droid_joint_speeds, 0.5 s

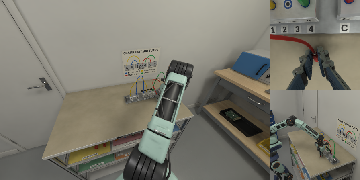R joints 68 56 7 70 12 54 -63, 365 -532 903, 25 11 -96, -14 -98 -14, 13. Torso joints 406. Base. Head -40 39. Camera -14 80 1554, 60 -50 -63, -64 -77 0

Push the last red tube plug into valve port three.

[0.09, -0.16, 0.07, 0.16, 0.08, -0.10, -0.06, 1.00, 0.000, 0.000, 0.000, 0.000, 0.00, 0.00]
